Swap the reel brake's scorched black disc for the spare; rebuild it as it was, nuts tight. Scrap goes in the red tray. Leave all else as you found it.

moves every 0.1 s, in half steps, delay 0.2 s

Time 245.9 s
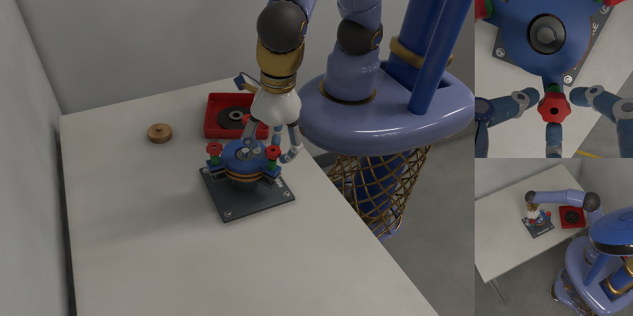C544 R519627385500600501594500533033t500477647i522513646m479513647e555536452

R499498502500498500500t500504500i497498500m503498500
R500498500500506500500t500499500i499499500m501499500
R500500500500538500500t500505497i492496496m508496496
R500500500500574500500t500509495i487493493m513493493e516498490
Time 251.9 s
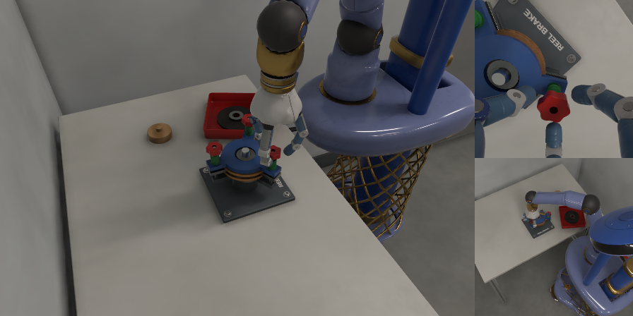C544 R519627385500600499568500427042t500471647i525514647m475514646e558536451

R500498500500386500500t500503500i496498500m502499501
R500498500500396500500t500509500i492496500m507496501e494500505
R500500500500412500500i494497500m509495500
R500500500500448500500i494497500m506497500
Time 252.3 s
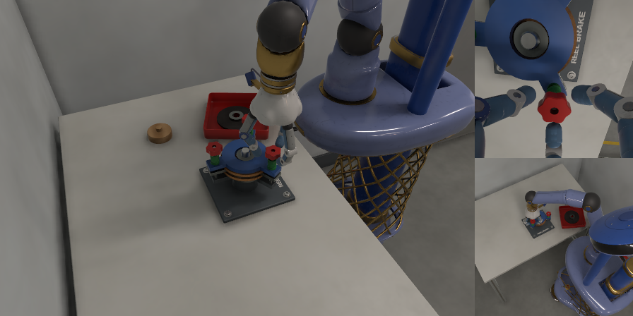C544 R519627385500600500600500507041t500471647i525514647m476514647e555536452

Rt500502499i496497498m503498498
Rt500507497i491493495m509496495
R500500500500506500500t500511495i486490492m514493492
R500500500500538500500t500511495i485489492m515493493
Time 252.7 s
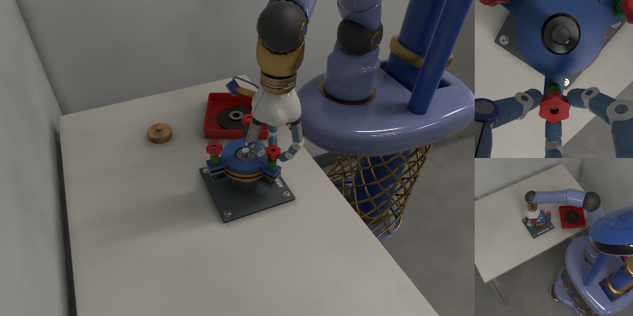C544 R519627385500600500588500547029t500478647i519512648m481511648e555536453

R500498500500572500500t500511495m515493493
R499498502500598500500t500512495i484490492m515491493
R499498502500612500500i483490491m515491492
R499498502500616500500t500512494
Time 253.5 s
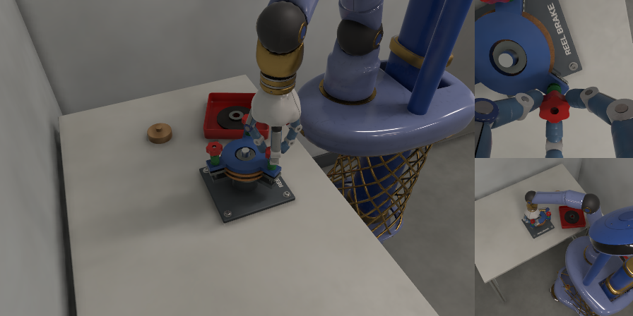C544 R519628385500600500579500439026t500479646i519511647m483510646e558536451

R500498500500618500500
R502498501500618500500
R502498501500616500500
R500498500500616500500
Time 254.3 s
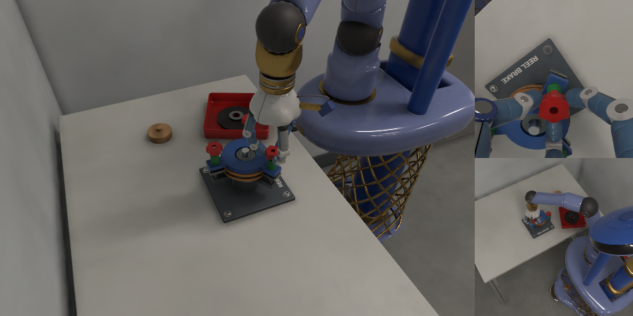C544 R519628385500600500423500436026t500479646i519510646m483510646e563536447

R501498498499618502500
R501498498500618500500
R501498498500616500500
R501498498500616500500i485489491m515492492
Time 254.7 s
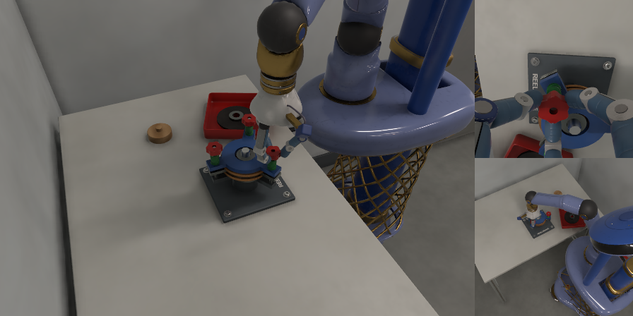C544 R519628385500600500402500520026t500479646i518511646m482509646e566536446

R500498500500618500500
R500498500500618500500
R499498498499616502500
R499498498499604502500
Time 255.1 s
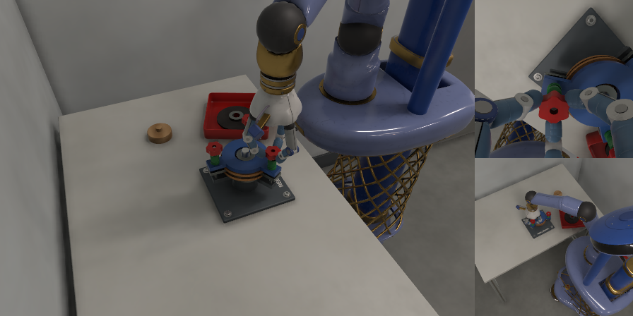C544 R519628385500600500454500589026t500479646i518511646m482510646e568536444

R498498499500588500500
R498498499500552500500
R498498499500518500500
hold
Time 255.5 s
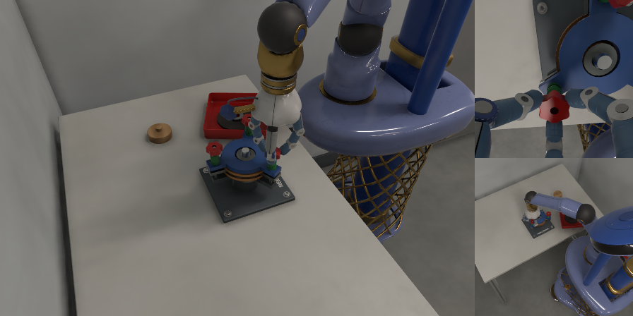C544 R519628385500600500530500595026t500479646i519511646m483510646e570537442

hold
Rt500506498i492494496m507495497
Rt500499500i499500500m501500500
Ri501500500m499500500
R498498499500492500500t500498500i501501500m499501500
R498500499500462500500t500498500i502501500m499501500
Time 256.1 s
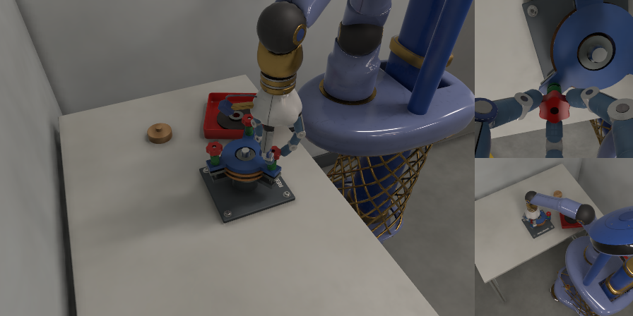C544 R519628385500600500538500593029t500478646i520512647m482511647e571537441

R500500500500428500500t500497500i502501500m498501500
R499500502500402500500t500496500i505502499m494503499
R499500502500388500500t500496500i504502500m494503499e493498508
R500500500500384500500m496502499
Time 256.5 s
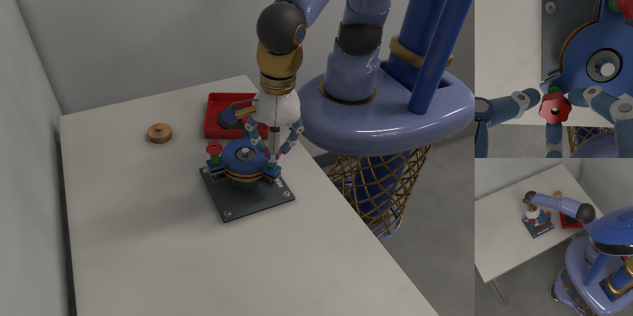C544 R519628385500600500501500600034t500475646i522513647m479512647e570537442

R500500500500382500500m499501500
R499498502500382500500t500499500
R499498502500384500500
R502500501500384500500
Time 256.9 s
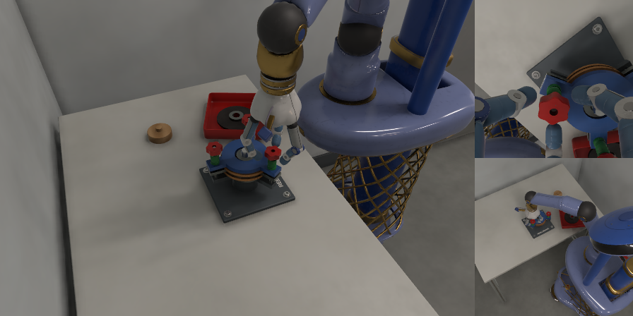C544 R519628385500600500423499564042t500472646i525514647m475515646e567536444

R500500500501382498500
R500500500501382498500
R500500500500382500500
R500500500500382500500
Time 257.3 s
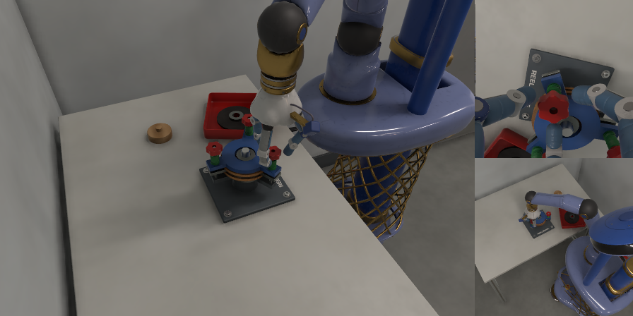C544 R519628385500600500402500480042t500471646i525515647m475515646e564536446

R500500500500384500500
R500500500501384498500
R500498500501382498500
R500500500500382500500
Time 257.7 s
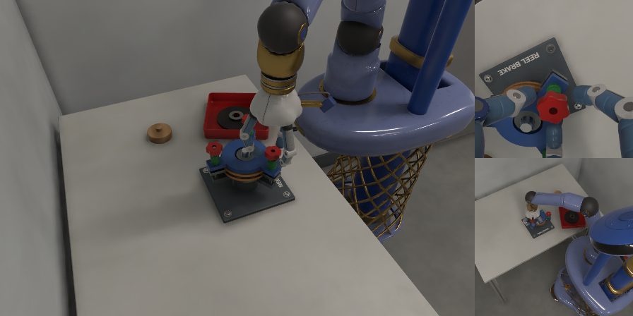C544 R519628385500600500454500411042t500471646i525515647m475515646e562536448

R499500502500384500500
R500500500500384500500e495500503
R500500500500382500500
R502500501500382500500
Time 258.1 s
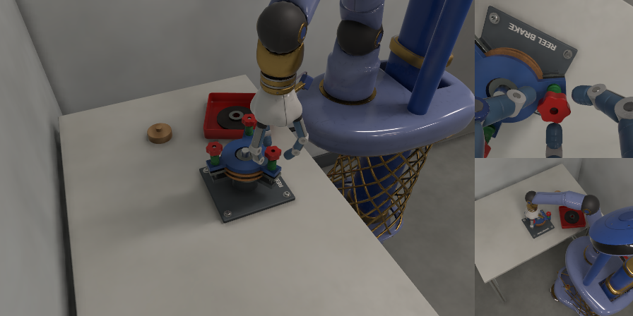C544 R519628385500600500540500408042t500471646i525515647m475515646e559536450

R499498502500382500500
R500498500500382500500
R500500500500386500500t500502500i497498499m502499500
R500500500500396500500t500508500i492496499m507496500
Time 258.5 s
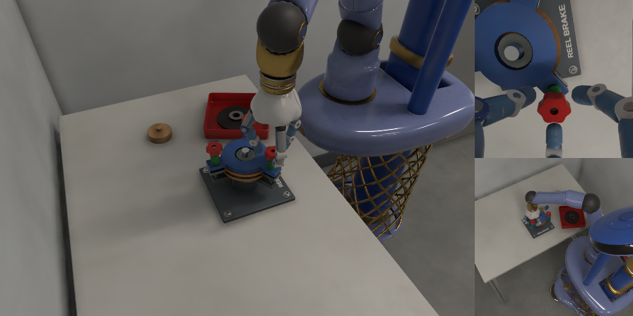C544 R519628385500600500597500475042t500471646i525515647m475515646e557536451

R500498500500412500500t500506500i495497500m505497500
R500498500500448500500t500503499i495497498m505497498
R500500500t500499500i499499500m501499500
Ri501500500
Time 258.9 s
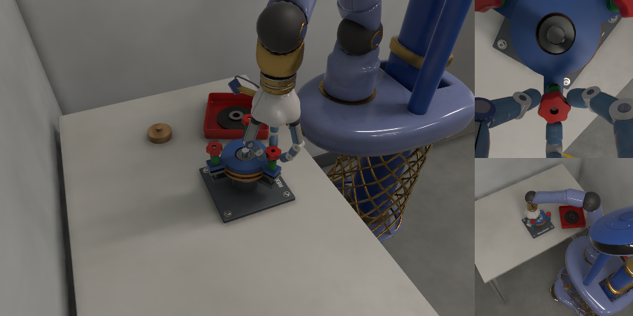C544 R519628385500600500590500544031t500477646i520512646m480512646e554536453

R500500500500506500500t500504499i495497498m505497498
R500500500500538500500t500509497i489494495m510494495
R500500500500572500500t500508497i490494496m509495496
R500498500500598500500t500508497i490495496m509494496
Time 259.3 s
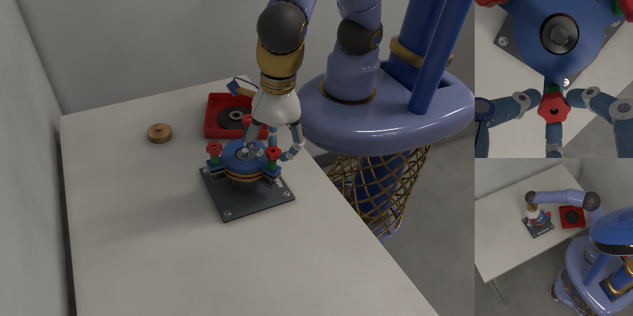C544 R519628385500600501591500542029t500477646i519511646m481511646e554536453

R500498500500612500500t500509497i488494495m510492495
R500498500500616500500t500510496i486493494m512491494
R500498500500618500500t500511495i484493492m513490493
R500498500500618500500
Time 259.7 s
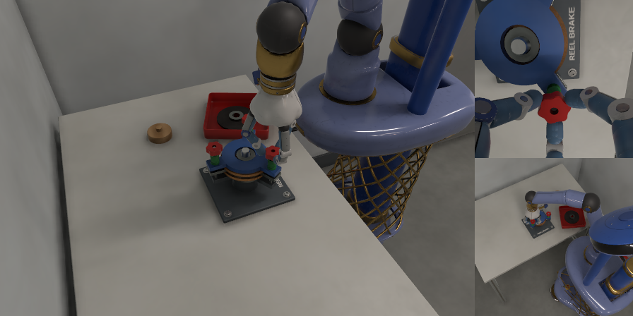C544 R519628385500600500595500468027t500478646i519510646m482511645e556536452

R500498500500618500500i485493493
R500498500500618500500
R500498500500618500500
R500500500500618500500e518500489
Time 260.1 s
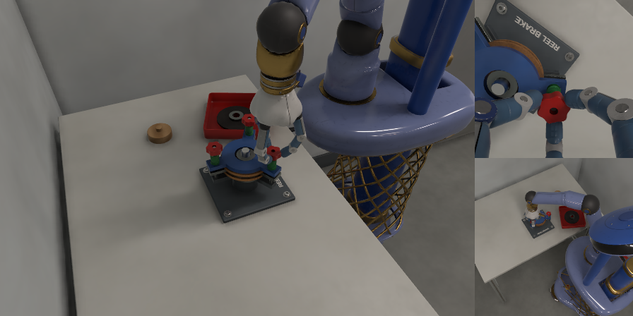C544 R520628385500600500534500406026t500478646i518510646m482511645e559536450

R500500500500616500500
R500498500500616500500
R500500500500618500500
R500500500500618500500
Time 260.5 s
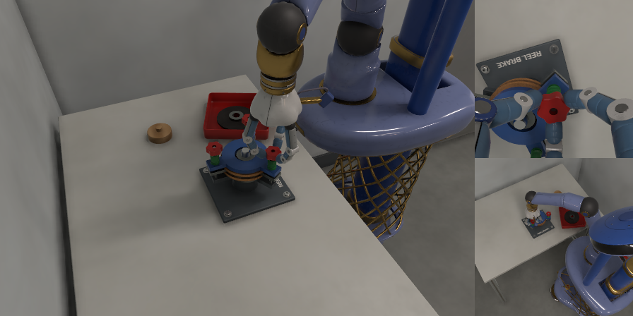C544 R519628385500600500449500414026t500478646i518510645m482511645e562536448

R500498500500618500500
R500500500500618500500
R500500500500618500500
R500498500500616500500
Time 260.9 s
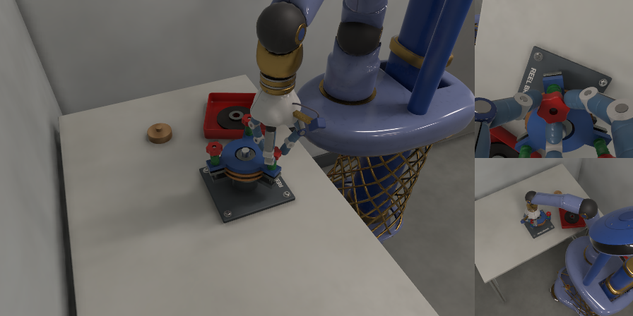C544 R519628385500600500401500487026t500478646i518510645m482511645e564536446

R500498500500616500500
R500498500500618500500
R500498500500618500500
R500498500502618501500
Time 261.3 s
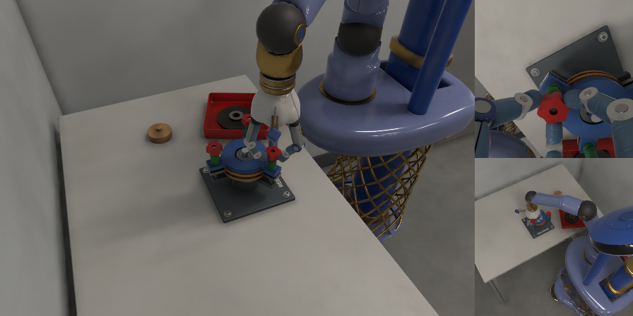C544 R519628385500600500427500569026t500478646i518510645m482511645e566536445

R500498500502616501500e519504485
R500498500499604502500
R500498500499588502500
R500498500500552500500
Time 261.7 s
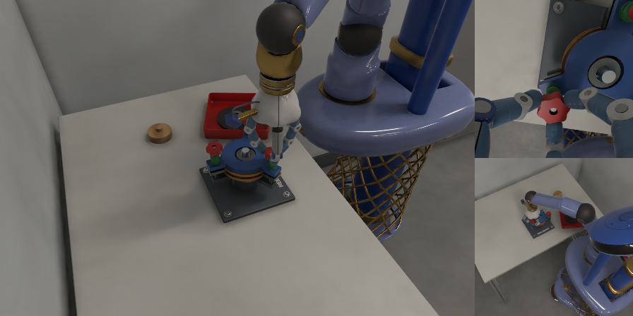C544 R519628385500600500506500600026t500479646i518510645m482511646e570537442

Ri485494493m512489493
R500498500500502500500
hold
Rt500508497i489495495m510492495
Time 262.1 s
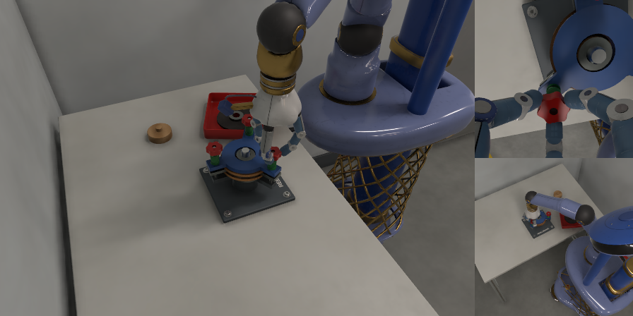C544 R519628385500600500538500593026t500479646i518510646m482511646e571537441

Rt500503499i496498499m504498499
Rt500499500i501500500m500501500
R500500500t500499500i501500500m499501500
R500500500500496500500t500498500i501501500m499501500
R500500500500470500500t500498500i502501500m498501500
R500500500500442500500t500496500i503502500m497501500
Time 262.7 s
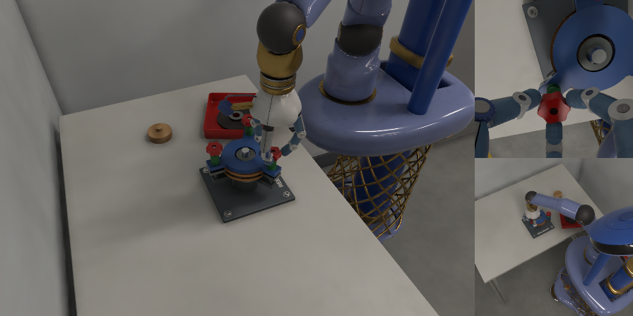C544 R519628385500600500537500593030t500477646i519512646m480512646e571537441

R500500500500414500500t500498499i503501499
R500500500500394500500t500498500i503501500m498501500
R499498502500388500500i503501500m498501500
R499498502500386500500t500498501m498501500
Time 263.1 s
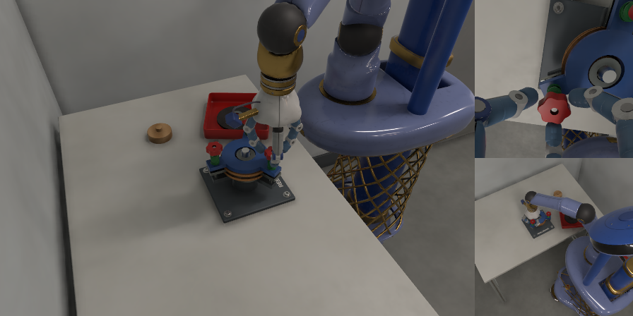C544 R519628385500600500487500599036t500474646i522513646m477513646e570537442

R500500500500386500500i502501501
R500500500500386500500
R500500500501386498500t500499500
R500500500501386498500
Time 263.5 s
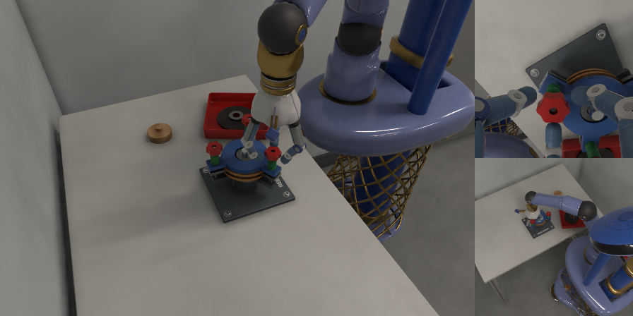C544 R519628385499600500416499554041t500472646i525514646m475514646e567536445

R500500500500386500500
R500498500500386500500
R500498500500384500500
R500500500500384500500
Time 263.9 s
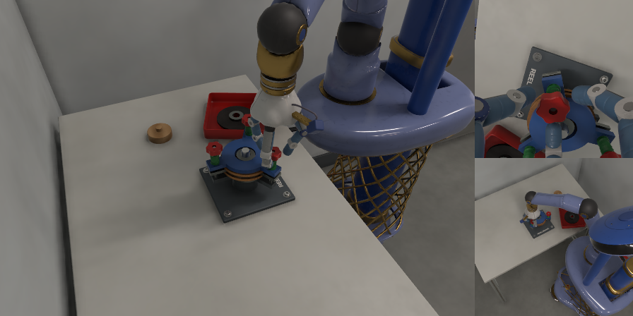C544 R519628385500600500404500471042t500471646i525515647m475514646e564536447

R500500500501386498500
R500500500500386500500
R500500500500386500500e495500503
R500498500500386500500
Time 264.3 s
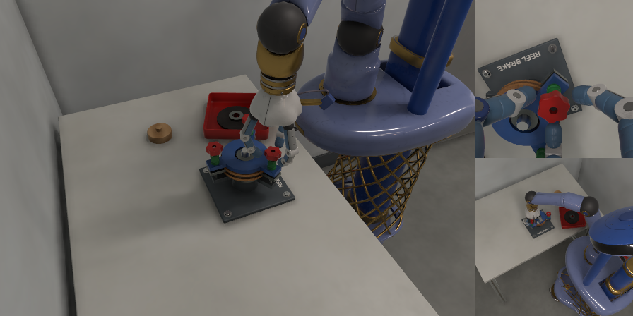C544 R519628385500600500461500408042t500471646i525515647m475514646e561536448

R500500500500386500500
R499500502500386500500
R501500502500386500500
R500500500500386500500
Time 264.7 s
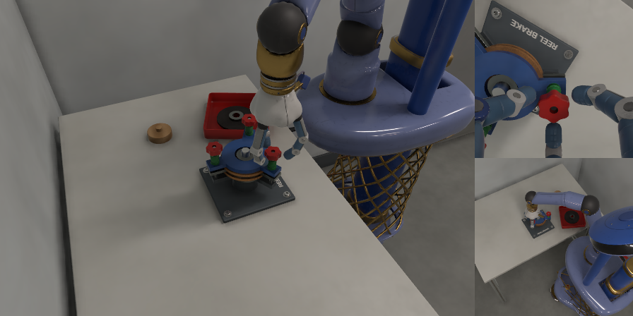C544 R519628385500600500545500411042t500471646i525515647m475514646e560536450

R500500500500386500500
R500500500500388500500t500502500i497498500m502499500
R500498500500404500500t500508500i492496500m507496500
R500498500500426500500t500511500i489494500m510495500
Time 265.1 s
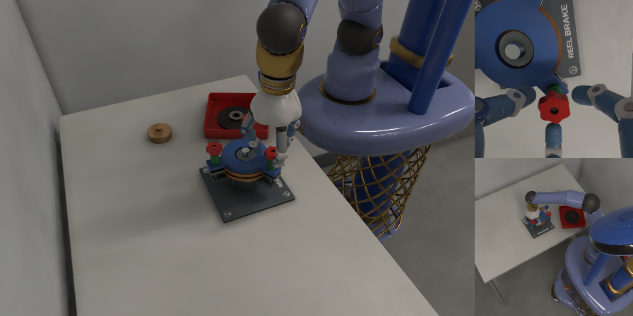C544 R519628385500600500597500477042t500471646i525515647m475514646e557536451

R499500502500460500500t500512500i489494499m510495500
R499500502500488500500t500500499i497498498m501500499
Rt500504496i492493494m508496495
R500502500500506500500t500510493i485489490m516492490
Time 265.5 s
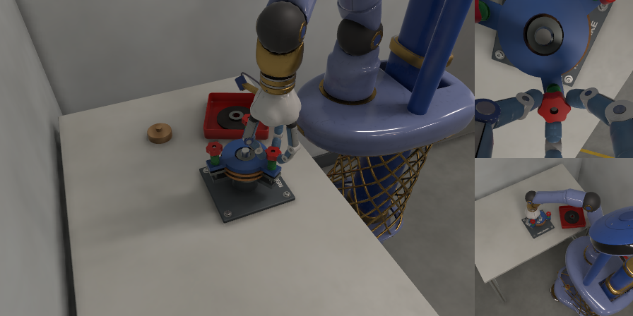C544 R519628385500600500598500522028t500479648i518512648m480510648e555536452

R500500500500530500500t500510496i487490493m514494493
R500498500500558500500
R500498500500586500500i486492493
R500498500500606500500t500510496i485492493m513493494
